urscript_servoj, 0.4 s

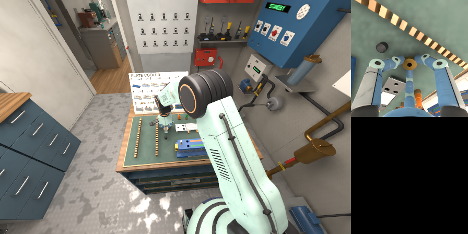R joints -24 44 88 -2 44 24, 517 231 30, 0 0 -100, 100 1 0, 25, tips 0 -21 146, 18 10 146, -18 10 146. Torso joints 321. Base. Head -5 49. Camera 46 204 680, 66 -5 -75, -8 -100 0
servoj([-0.4151, 0.7678, 1.5377, -0.0368, 0.7689, 0.4258])
rq_move(210)
set_thumb([0.000, -0.021, 0.146])
set_index([0.018, 0.010, 0.146])
set_middle([-0.018, 0.010, 0.146])
set_torso([0.321])
set_base([0.000, 0.000, 0.0000])
set_head([-0.0797, 0.8490])

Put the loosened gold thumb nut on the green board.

servoj([-0.4150, 0.7768, 1.5388, -0.0372, 0.7571, 0.4256])
rq_move(234)
set_index([0.017, 0.010, 0.146])
set_middle([-0.017, 0.010, 0.146])
